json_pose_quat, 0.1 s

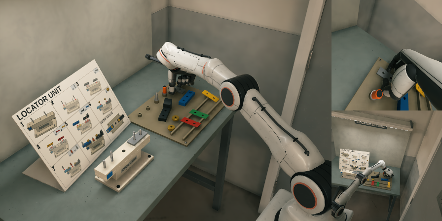R 828 -357 -3, 6 1 -100, 14 -99 0, 12, tips 24 42 154, 25 89 156, 9 62 91, -14 58 81, -31 59 73. Camera -33 748 882, 52 -62 -58, -76 -65 0
{"arm": {"position": [0.828, -0.357, -0.003], "rotation": [0.001, -0.997, -0.068, -0.032], "gripper": 0.012, "thumb": [0.024, 0.042, 0.154], "index": [0.025, 0.089, 0.156], "middle": [0.009, 0.062, 0.091], "ring": [-0.014, 0.058, 0.081], "little": [-0.031, 0.059, 0.073]}}

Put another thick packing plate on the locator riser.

{"arm": {"position": [0.827, -0.356, -0.007], "rotation": [0.001, -0.997, -0.068, -0.029], "gripper": 0.000, "thumb": [0.026, 0.059, 0.147], "index": [0.027, 0.073, 0.149], "middle": [0.009, 0.064, 0.089], "ring": [-0.015, 0.062, 0.079], "little": [-0.030, 0.059, 0.073]}}
